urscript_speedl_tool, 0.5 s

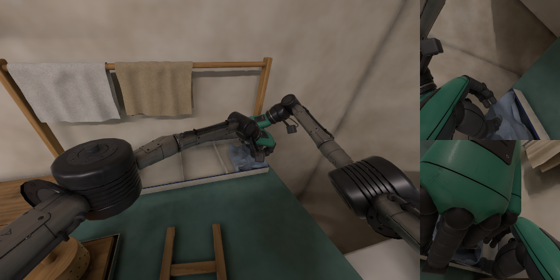R 172 364 558, -10 96 27, -99 -10 1, 24, tips 15 27 124, 24 66 125, 7 67 125, -10 40 66, -21 39 59. L 196 364 462, 1 92 38, -97 10 -23, 24, tips 15 -27 124, 24 -66 126, 6 -67 126, -10 -40 66, -21 -39 60. Base. Head -6 26. Camera 424, 1 55 84, 100 -1 0

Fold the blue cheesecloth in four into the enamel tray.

speedl(in_tool([-0.005, 0.013, -0.064, 0.04, 0.03, 0.14]), a=5) # right
rq_move(190) # right
set_thumb([0.000, 0.000, 0.000]) # right
set_index([0.000, 0.000, 0.000]) # right
set_middle([0.000, 0.000, 0.000]) # right
set_ring([0.000, 0.000, 0.000]) # right
set_little([0.000, 0.000, 0.000]) # right
speedl(in_tool([-0.012, 0.028, -0.065, -0.05, 0.09, -0.21]), a=5) # left
rq_move(191) # left
set_thumb([0.000, 0.000, 0.000]) # left
set_index([0.000, 0.000, 0.000]) # left
set_middle([0.000, 0.000, 0.000]) # left
set_ring([0.000, 0.000, 0.000]) # left
set_little([0.000, 0.000, 0.000]) # left
set_base([0.000, 0.000, 0.000])
set_head([0.00, 0.00])
